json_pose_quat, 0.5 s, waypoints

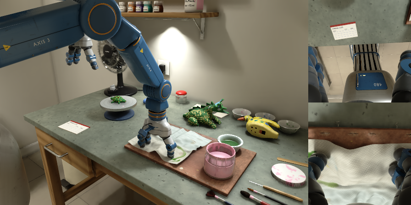R 544 -293 33, 0 1 -100, 3 100 1, 94, tips 0 -59 116, 16 57 117, -15 58 117. L 514 51 298, 0 0 -100, 0 -100 0, 115, tips 0 72 116, 15 -71 117, -15 -71 117. Camera -23 -741 491, 72 59 -37, 63 -78 -1
{"right": {"position": [0.544, -0.293, 0.033], "rotation": [0.002, 0.016, 1.000, 0.005], "gripper": 0.094, "thumb": [0.000, -0.059, 0.116], "index": [0.016, 0.057, 0.117], "middle": [-0.015, 0.058, 0.117]}, "left": {"position": [0.514, 0.051, 0.298], "rotation": [0.000, 1.000, 0.000, 0.000], "gripper": 0.115, "thumb": [0.000, 0.072, 0.116], "index": [0.015, -0.071, 0.117], "middle": [-0.015, -0.071, 0.117]}}

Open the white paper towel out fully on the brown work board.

{"right": {"position": [0.543, -0.296, 0.030], "rotation": [0.002, 0.017, 1.000, 0.004], "gripper": 0.106, "thumb": [0.000, -0.065, 0.116], "index": [0.014, 0.065, 0.117], "middle": [-0.015, 0.061, 0.117]}, "left": {"position": [0.514, 0.050, 0.298]}}
